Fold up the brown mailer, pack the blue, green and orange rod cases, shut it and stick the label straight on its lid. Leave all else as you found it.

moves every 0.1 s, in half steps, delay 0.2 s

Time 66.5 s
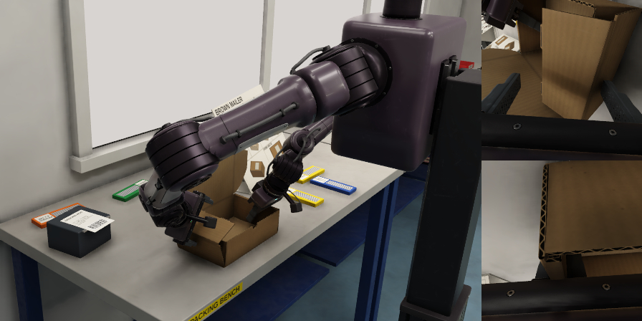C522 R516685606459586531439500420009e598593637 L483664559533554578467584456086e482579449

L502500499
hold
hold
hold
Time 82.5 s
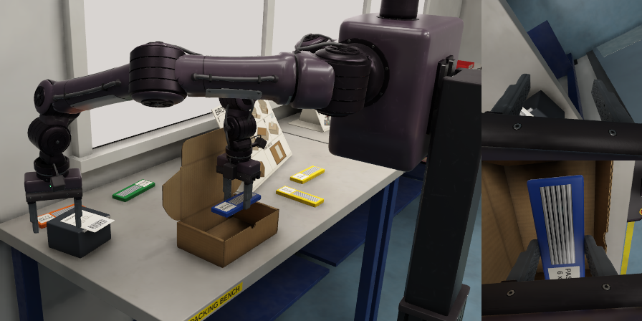C522 R505662581501600500580500440053e556567628 L407648515497600508406500467076e471552473

hold
R503520500
R503560500
R504588499
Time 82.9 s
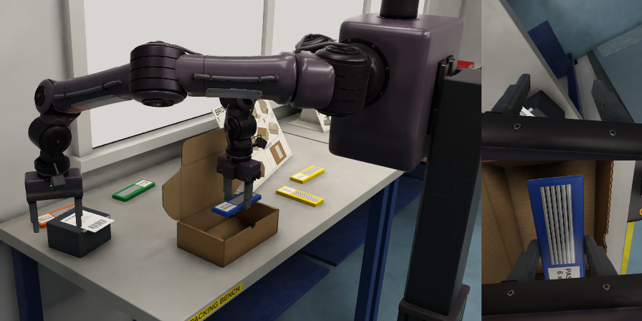C522 R505662581500600500580500439053e556568627 L408648515497600508406500467076e471552473

R504594502
R504580502501500502517e493534478
R504550502
R503522500
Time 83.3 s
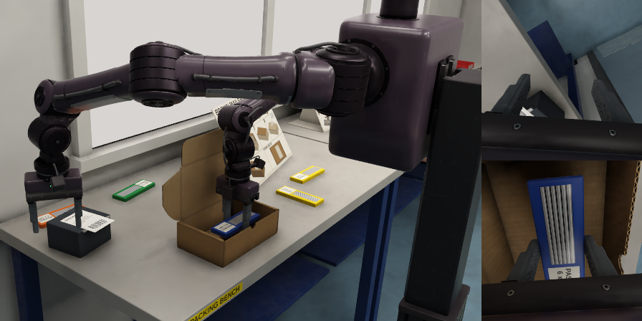C522 R505682581501600500580499439053e555578623 L407648515497600508406500467076e471552473

hold
hold
hold
hold
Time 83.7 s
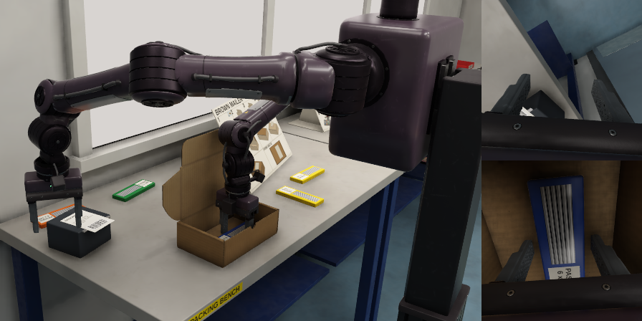C522 R505686581500600501580500439070e555579622 L408648515497600508406500467076e471552473

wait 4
R506498501
hold
hold
hold
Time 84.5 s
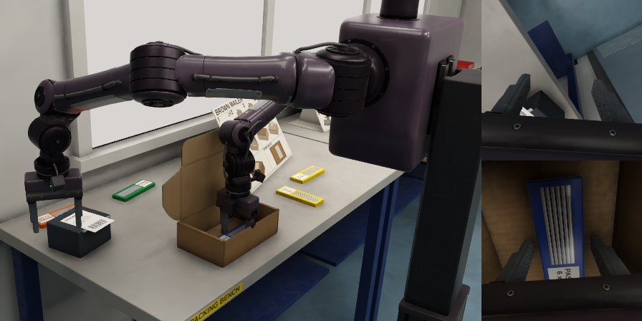C522 R505686582500600500580500439070e555579622 L408648515497600508406500467076e471552473

R503460500
R503420500
R505406504
R512410506
R530420518
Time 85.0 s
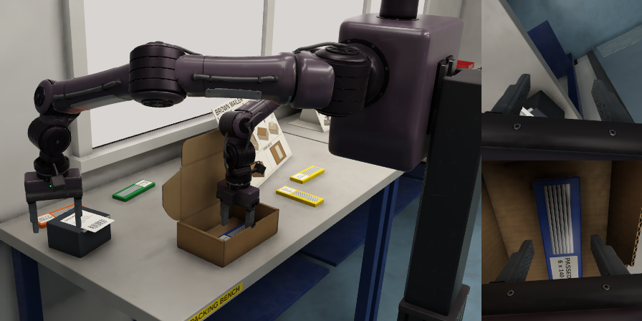C522 R505675582500600500580500439070e556572626 L407648515497600508406500467076e471552473

R550432531e536448543
R565450542e546442546
R573466546e559458546
R579472547e573478546
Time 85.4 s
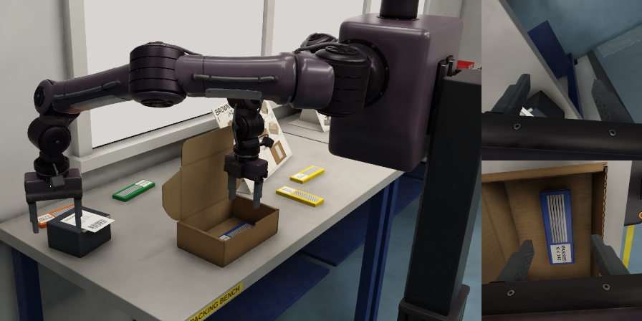C522 R513659587500600501580501440070e564561635 L407648515497600508406500467076e471552473

R572474544e573484539
R544484527e543488521
R515496507499500498500e508496504
R502498499
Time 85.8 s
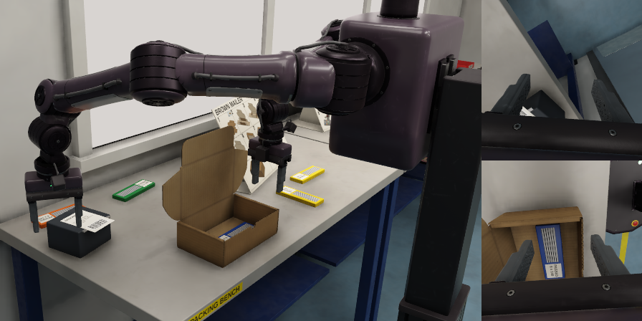C522 R529653597500600500580501439070e579557643 L408648515497600508406500467076e471552473

hold
hold
B501502494
B504504485
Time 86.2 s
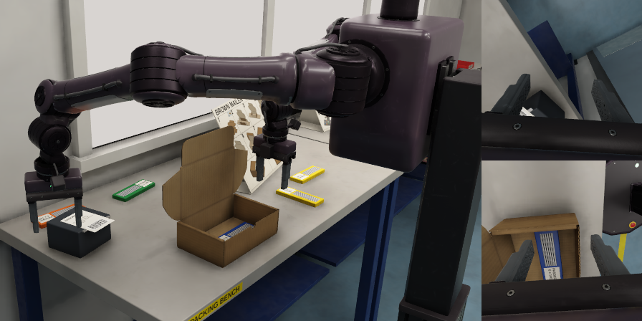C522 R528652596500600500580500439070e579557643 L407648515497600508406500467076e471552473

B507507474
B509509464
B511511454
B514514446
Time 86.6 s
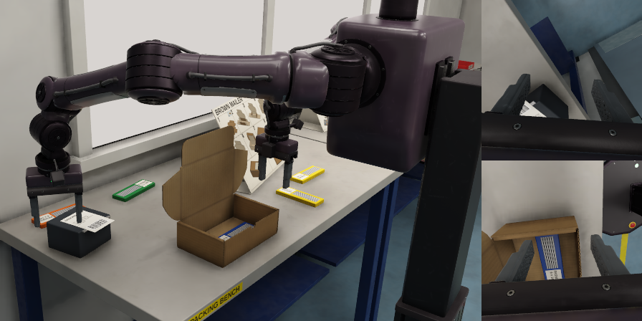C522 R531652600500600500575500434070e584557643 L404648528498600509403500474076e464552481

B516516439
B517517434
B519517429
B520518425
